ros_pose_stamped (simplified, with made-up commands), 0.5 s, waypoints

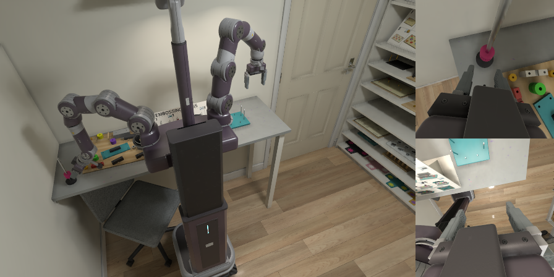R 230 -470 387, 0 0 -100, 0 -100 0, 94. L 245 609 79, 28 58 -76, 90 -44 0, 48. Base. Camera -912 182 1094, 73 -22 -65, -33 -94 -5
right_pose: {position: {x: 0.2297, y: -0.4703, z: 0.3868}, orientation: {x: 1.000, y: 0.000, z: 0.000, w: 0.000}}
right_gripper: {position: 0.0940}
left_pose: {position: {x: 0.2454, y: 0.6089, z: 0.0793}, orientation: {x: -0.797, y: -0.497, z: -0.291, w: 0.182}}
left_gripper: {position: 0.0484}
base: {forward: 0.0000, left: 0.0000, turn_left: 0.000}

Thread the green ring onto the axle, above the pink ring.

right_pose: {position: {x: 0.2304, y: -0.4703, z: 0.3868}, orientation: {x: 1.000, y: 0.000, z: 0.000, w: 0.000}}
left_pose: {position: {x: 0.3408, y: 0.5462, z: 0.1004}, orientation: {x: -0.834, y: -0.435, z: -0.303, w: 0.155}}
base: {forward: -0.0001, left: -0.0001, turn_left: 0.000}
